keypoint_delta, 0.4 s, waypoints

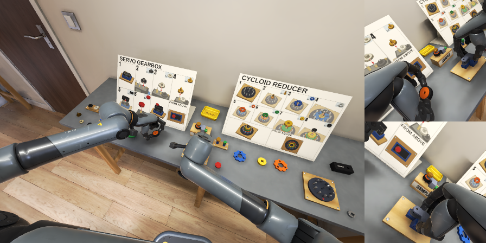R 71 621 355, 0 100 1, 35 -1 94, 22, tips 17 26 123, 25 65 125, 6 65 124, -14 43 56. L -116 577 409, 19 98 -10, -65 5 -76, 13, tips 17 -25 108, 26 -65 108, 6 -45 63, -14 -43 57. Base. Camera 671, 0 77 64, 100 0 0

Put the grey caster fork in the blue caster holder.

R500505497505500516495500488t502516496i500493498m500492497r500500500 L500500500508499510491501491t502493498i499507497m500500500r500500500
